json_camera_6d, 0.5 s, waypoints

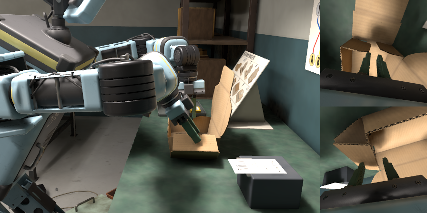R 103 81 907, 57 78 25, 4 -33 94, 47. L 106 30 1105, 7 99 16, 100 -6 -5, 17. Base. Camera 1253, 1 -97 -26
{"right": {"position": [0.103, 0.081, 0.907], "rotation": [-0.819, 0.530, 0.219, 0.040, -0.328, 0.944], "gripper": 0.047}, "left": {"position": [0.106, 0.030, 1.105], "rotation": [0.044, -0.160, 0.986, 0.996, -0.064, -0.054], "gripper": 0.017}, "base": [0.000, 0.000, 0.000]}

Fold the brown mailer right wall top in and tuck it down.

{"right": {"position": [0.103, 0.085, 0.909], "rotation": [-0.825, 0.521, 0.219, 0.040, -0.333, 0.942], "gripper": 0.046}, "left": {"position": [0.104, 0.022, 1.121], "rotation": [0.040, -0.159, 0.986, 0.997, -0.065, -0.051], "gripper": 0.017}, "base": [0.000, 0.000, 0.001]}
